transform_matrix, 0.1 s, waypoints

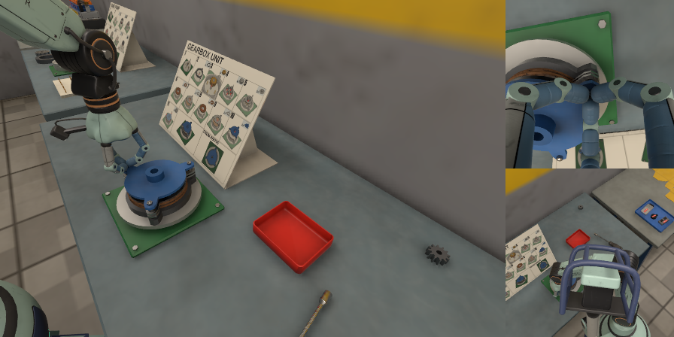R 237 255 87, 0 0 -100, 34 94 0, 4, tips 0 -10 133, 9 5 133, -8 6 133. Base. Camera 350 -281 465, 28 73 -62, 94 -33 3
matrix: -0.939 0.343 0.002 0.237 0.343 0.939 -0.001 0.255 -0.002 0.000 -1.000 0.087; gripper: 0.004; thumb: 0.000 -0.010 0.133; index: 0.009 0.005 0.133; middle: -0.008 0.006 0.133
base: 0.000 0.000 0.000

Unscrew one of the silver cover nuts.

matrix: -0.936 -0.352 0.001 0.236 -0.352 0.936 0.000 0.254 -0.001 0.000 -1.000 0.087; gripper: 0.000; thumb: 0.000 -0.004 0.129; index: 0.001 0.000 0.127; middle: -0.002 0.002 0.127
base: 0.000 -0.001 0.000
